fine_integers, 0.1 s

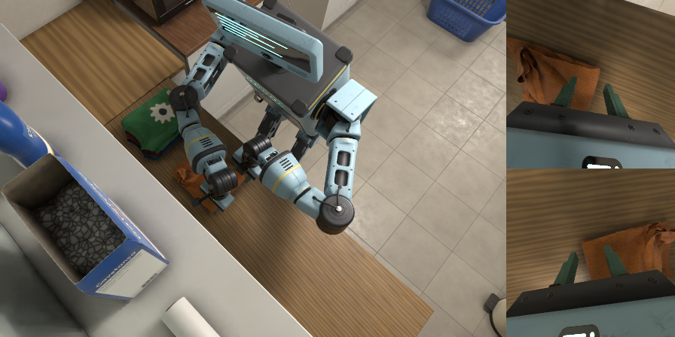R 521 100 968, 19 -16 -97, 2 -99 17, 49. L 369 96 967, 19 -16 -97, -2 99 -16, 50. Base. Camera 695 439 2134, -29 -26 -92, -69 72 2
52113,10012,96845,29653,564,2742,4893,36907,9574,96713,-466,29402,-2392,4997,0,0,0

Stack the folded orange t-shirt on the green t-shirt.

52055,11138,95733,29395,600,2847,4893,36898,10743,95672,-491,29389,-2725,4997,1,20,-1
